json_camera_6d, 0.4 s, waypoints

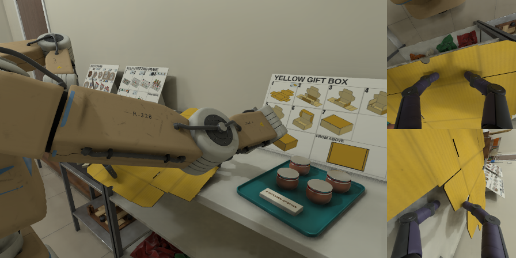R 42 76 796, -41 23 88, -27 -95 12, 44, tips 0 -31 146, 0 30 147. L -276 138 777, 33 79 51, -58 -26 77, 50, tips 0 34 146, 0 -33 147. Base. Camera 1178, -3 -94 -33
{"right": {"position": [0.042, 0.076, 0.796], "rotation": [-0.870, 0.189, -0.455, -0.272, -0.954, 0.124], "gripper": 0.044, "thumb": [0.000, -0.031, 0.146], "index": [0.000, 0.030, 0.147]}, "left": {"position": [-0.276, 0.138, 0.777], "rotation": [-0.742, 0.556, -0.375, -0.582, -0.256, 0.772], "gripper": 0.050, "thumb": [0.000, 0.034, 0.146], "index": [0.000, -0.033, 0.147]}, "base": [0.000, 0.000, 0.000]}

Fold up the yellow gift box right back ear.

{"right": {"position": [0.025, 0.071, 0.809], "rotation": [-0.871, 0.188, -0.455, -0.270, -0.955, 0.122], "gripper": 0.045, "thumb": [0.000, -0.031, 0.146], "index": [0.000, 0.031, 0.147]}, "left": {"position": [-0.271, 0.114, 0.776], "rotation": [-0.737, 0.557, -0.382, -0.589, -0.253, 0.768], "gripper": 0.050, "thumb": [0.000, 0.033, 0.146], "index": [0.000, -0.033, 0.147]}, "base": [0.000, 0.000, 0.000]}
